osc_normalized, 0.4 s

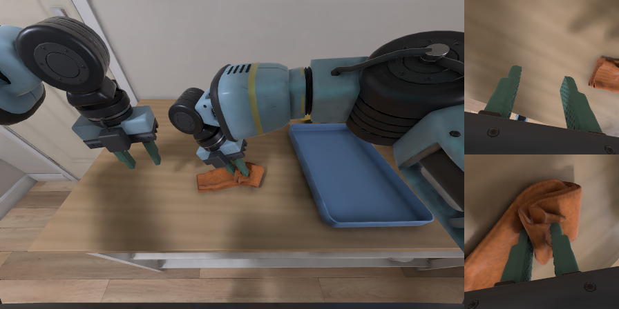R 488 -22 789, -11 -49 -86, -18 -84 50, 20. L 460 200 873, 0 0 -100, 21 -98 0, 45. Base. Head 0 49. Camera 240 0 1144, 66 0 -75, 0 -100 0

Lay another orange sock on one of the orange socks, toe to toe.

[0.006, 0.018, 0.025, 0.000, 0.000, 0.000, 0.56, 0.000, 0.000, 0.000, 0.000, 0.000, 0.000, 0.19, 0.000, 0.000, 0.000, 0.000, 0.000]
